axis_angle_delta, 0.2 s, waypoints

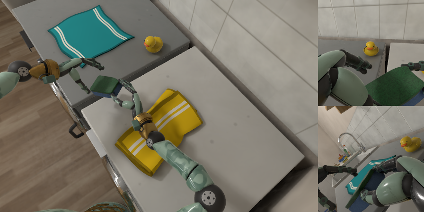R 499 -40 108, 18 98 -8, 98 -18 0, 49, tips 13 37 103, 18 94 102, 4 102 104. L 539 33 121, -8 -68 -73, -98 20 -8, 81, tips 13 7 104, 18 -86 105, 3 -86 105. Camera 191 -200 710, 44 2 -90, 15 -99 6

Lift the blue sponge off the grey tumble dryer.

right position: -0.1 0.0 0.1; rotation: -0.23 -0.87 0.44 0.1; gripper: 4.5; thumb: 0.0 0.2 -0.1; index: 0.0 0.0 0.0; middle: 0.0 0.0 0.0
left position: 0.0 -1.5 -2.2; rotation: -0.34 -0.72 -0.60 0.4; gripper: 8.1; thumb: 0.0 0.1 0.0; index: 0.0 -0.1 0.0; middle: 0.0 0.0 0.0
